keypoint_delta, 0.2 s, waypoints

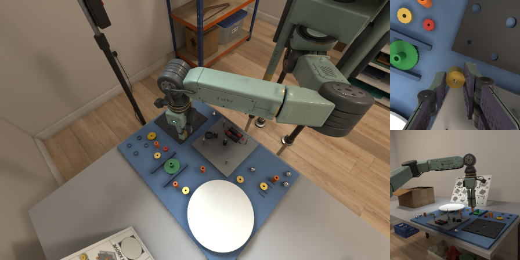R -64 549 331, -1 100 -1, 39 1 92, 22. Base. Camera 666, -4 85 52, 100 4 0

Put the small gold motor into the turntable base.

R559502523511501507496500496 B500500500
